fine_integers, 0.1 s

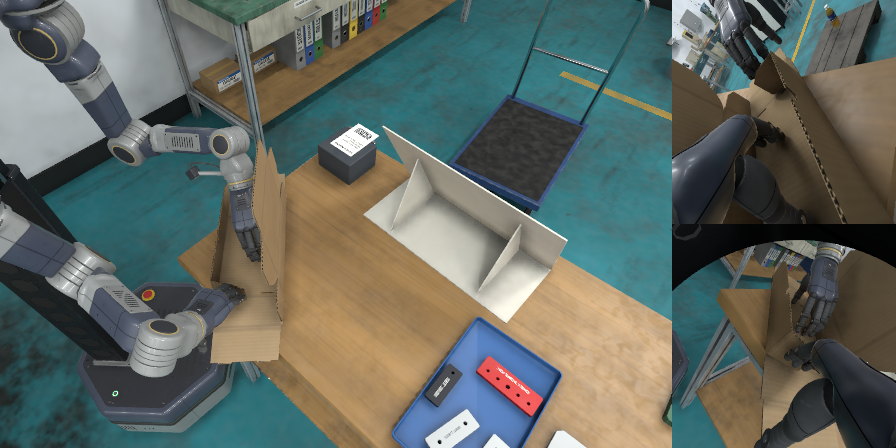R 402 -208 883, 2 10 -99, 23 97 10, 96, tips 15 -12 123, 22 106 124, 4 105 126, -13 107 121, -28 104 102. L 449 18 865, 18 0 -98, -15 99 -2, 96, tips 16 11 122, 21 -100 126, 4 -106 125, -13 -107 122, -28 -104 102. Base. Camera 667 -589 1708, -2 61 -79, 100 3 0
40214,-20822,88336,3616,31060,1630,9600,1511,-1233,12297,2160,10643,12397,396,10514,12567,-1282,10687,12125,-2797,10444,10217,44855,1751,86532,-2190,29488,-135,9600,1603,1126,12237,2075,-10027,12576,392,-10606,12546,-1296,-10699,12199,-2790,-10439,10219,0,0,0

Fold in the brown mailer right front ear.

41422,-20268,88231,1850,31282,1647,9600,1493,-1193,12310,2163,10648,12416,406,10680,12491,-1299,10720,12193,-2857,10397,10242,44676,1834,85689,-2164,29568,-49,8474,1824,781,12319,2181,-9478,12711,393,-10628,12543,-1291,-10697,12202,-2775,-10468,10206,10,-6,0
